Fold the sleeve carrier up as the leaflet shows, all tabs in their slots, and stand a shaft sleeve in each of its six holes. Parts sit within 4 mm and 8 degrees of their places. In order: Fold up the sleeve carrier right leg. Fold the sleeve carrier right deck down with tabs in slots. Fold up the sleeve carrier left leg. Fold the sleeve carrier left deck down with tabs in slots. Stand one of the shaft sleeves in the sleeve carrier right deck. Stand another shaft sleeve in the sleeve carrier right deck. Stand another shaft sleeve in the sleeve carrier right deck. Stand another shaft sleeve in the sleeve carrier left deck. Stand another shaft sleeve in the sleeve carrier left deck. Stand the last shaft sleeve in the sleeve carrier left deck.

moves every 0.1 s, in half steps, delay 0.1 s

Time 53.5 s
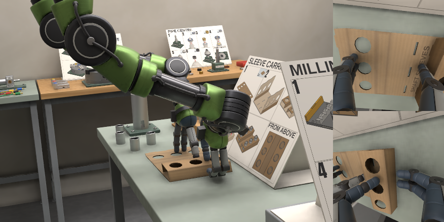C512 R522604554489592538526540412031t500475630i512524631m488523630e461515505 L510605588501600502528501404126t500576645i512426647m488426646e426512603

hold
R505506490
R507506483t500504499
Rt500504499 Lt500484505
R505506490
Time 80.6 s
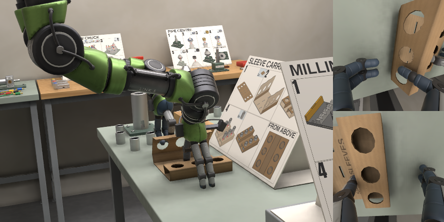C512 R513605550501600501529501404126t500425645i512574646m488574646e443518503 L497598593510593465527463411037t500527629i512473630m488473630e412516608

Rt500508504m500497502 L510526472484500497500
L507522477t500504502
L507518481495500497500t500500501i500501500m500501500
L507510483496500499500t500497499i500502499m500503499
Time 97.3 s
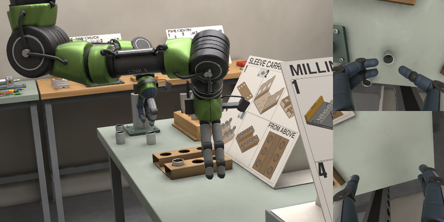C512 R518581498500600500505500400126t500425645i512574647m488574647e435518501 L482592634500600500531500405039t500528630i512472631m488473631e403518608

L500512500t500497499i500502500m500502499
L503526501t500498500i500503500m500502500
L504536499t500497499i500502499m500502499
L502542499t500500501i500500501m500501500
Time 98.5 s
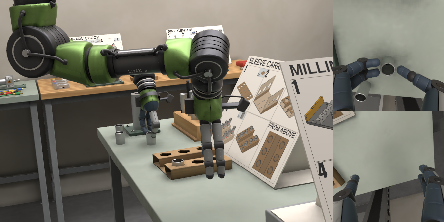C512 R518581498500600499505499400126t500425645i512574647m488574647e435518501 L482602634500600500531501405029t500523629i512478631m488477630e406517610

Lt500495500i500505500m500505500
Lt500495500i500505500m500505500
Lt500501500i500505500m500502500
Lt500499499i500501499
Lt500496497i500502498m500502498
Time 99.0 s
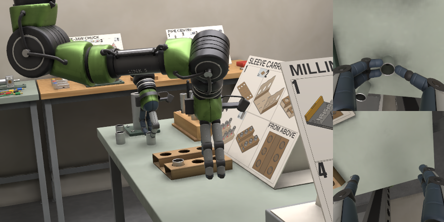C512 R518581498500600499505499400126t500425645i512574647m488574647e435518501 L482602634500600501531501405023t500521630i512482631m488480631e406517610

Lt500492496i500503498m500504498
hold
L498494501i500505498
L498474501
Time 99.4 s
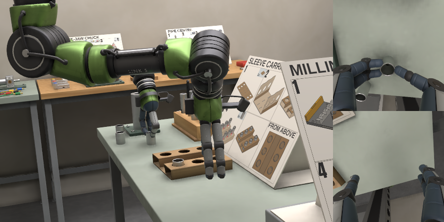C512 R518581498500600499505499400126t500425645i512574647m488574647e435518501 L482602634500600501531501405021t500519628i512481631m488480630e406517610

L499446498t500495498m500505498
L505416488
L509400470
L523418438
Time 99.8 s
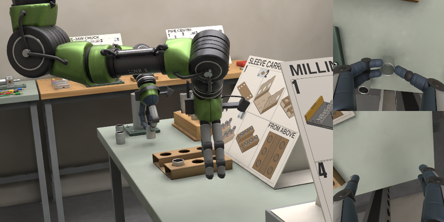C512 R518581498500600499505499400126t500425645i512574647m488574647e435518501 L483595634500600501531501405021t500519628i512481631m488480631e405517609

L537446409
L547476387501500502500
L552490377
L553496375502500499500
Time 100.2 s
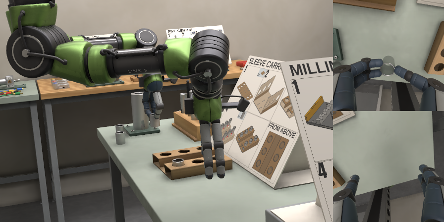C512 R518580498500600499505499400126t500425645i512574647m488574647e435518501 L488585622499600501531501405021t500519628i512481631m488480631e403518606

L553498375502498499500
L553498375
L553500375
L553500375500500500500
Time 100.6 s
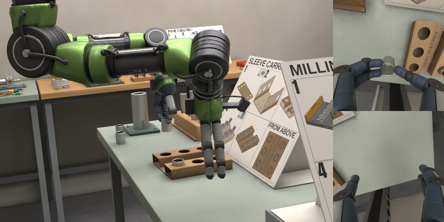C512 R518581498500600499505499400126t500425645i512574647m488574647e435518501 L498584600498600503531503405021t500519628i512481631m488480631e409517604

L553500375
L553498375502500499500
L551500375
L549510380
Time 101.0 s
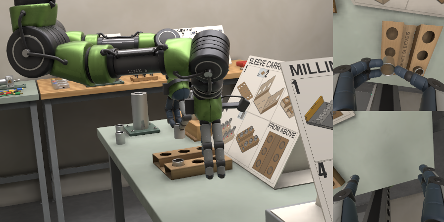C512 R518581498500600499505499400126t500425645i512574647m488574647e435518501 L506585582498600504531504405021t500519628i512481631m488480631e416516601

L545524390499498498500
L533538417
L521544447
L507536475
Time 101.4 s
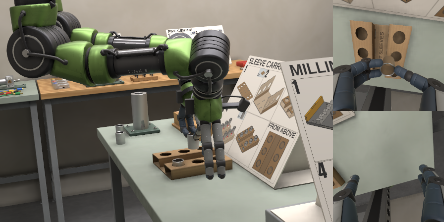C512 R518581498500600500505500400126t500425645i512574647m488574647e435518501 L514589562498600505532505405021t500519628i512481631m488480631e428511595

hold
L497506499
hold
hold
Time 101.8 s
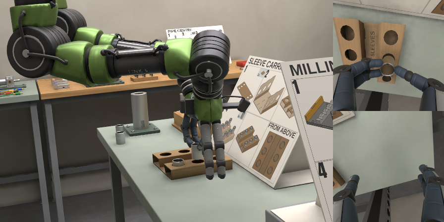C512 R518581498500600500505500400126t500425645i512574647m488574647e435518501 L515593560499600504532504405021t500519628i512481631m488480631e429511594

L499510503t500496499i500505497m500505497
L499520503502500499500
L499530503
L498532501
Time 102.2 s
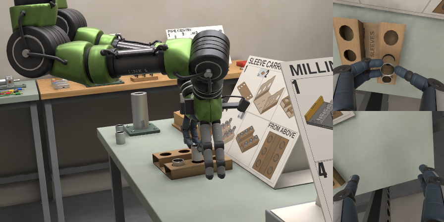C512 R518581498500600500505500400126t500425645i512574647m488574647e435518501 L515594560499600504532505405022t500520629i512481630m488481630e430511594

L498532501
L498530501502500499500t500496498i500504498m500504498
L498522501t500499500i500501500m500501500
Lt500501500i500499500m500499500
